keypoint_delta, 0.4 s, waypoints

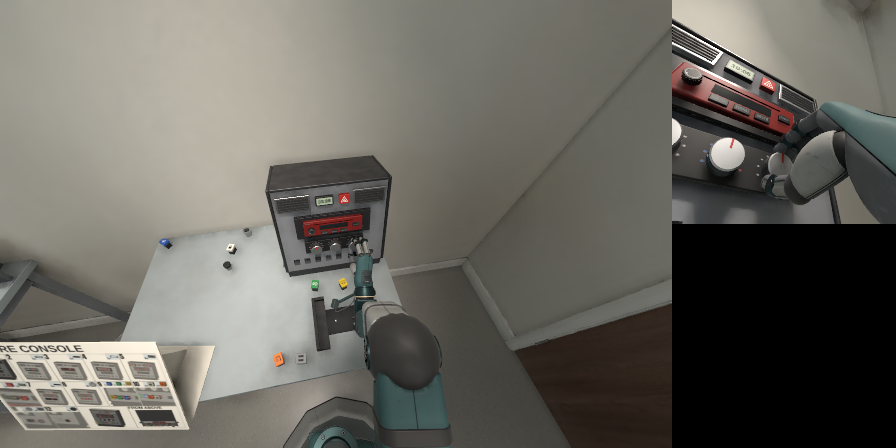R 56 619 407, -25 22 94, 31 -90 29, 27, tips 15 25 124, 21 65 125, 5 68 125. Base. Head 99 51. Camera 784, 0 78 63, 100 0 0

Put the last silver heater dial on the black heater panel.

R500501502504487504495513495t502522493i499488496m501490496 B500500500
